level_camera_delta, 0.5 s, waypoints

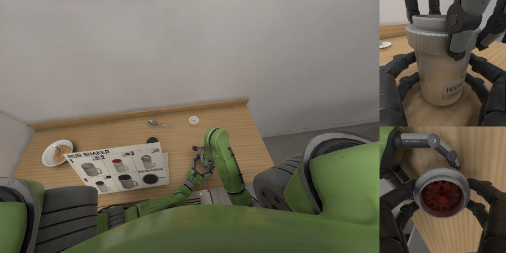R 103 710 212, 0 100 0, 5 0 100, 71, tips 19 -44 146, 18 43 146, -18 42 146, -18 -44 146. L 99 767 206, 60 9 79, 80 0 -60, 68, tips 19 41 146, 18 -43 146, -18 -43 146, -18 41 146. Base. Head -8 60. Camera 817, 0 87 50, 100 0 0

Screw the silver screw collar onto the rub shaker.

R500500500500521500485t500535491i502449482m502450482r502550483 L501499500500500500485t500465490i501550482m501549482r501451483 B500500500
